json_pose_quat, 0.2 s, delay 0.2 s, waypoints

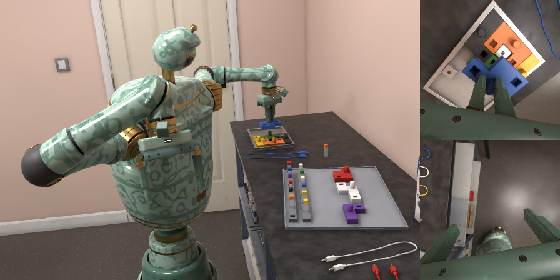R 367 -422 300, 23 -19 -95, -62 -78 1, 110. L 138 663 113, 0 -1 -100, -45 -89 1, 15. Base. Camera 887 -1104 702, -49 80 -33, 86 49 -9
{"right": {"position": [0.367, -0.422, 0.300], "rotation": [0.054, 0.934, -0.323, 0.145], "gripper": 0.110}, "left": {"position": [0.138, 0.663, 0.113], "rotation": [0.004, 0.972, -0.234, 0.000], "gripper": 0.015}, "base": [0.000, 0.000, 0.000]}

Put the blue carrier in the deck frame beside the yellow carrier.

{"right": {"position": [0.368, -0.422, 0.301]}, "left": {"position": [0.071, 0.715, 0.092], "rotation": [0.001, 0.971, -0.239, -0.003], "gripper": 0.000}}
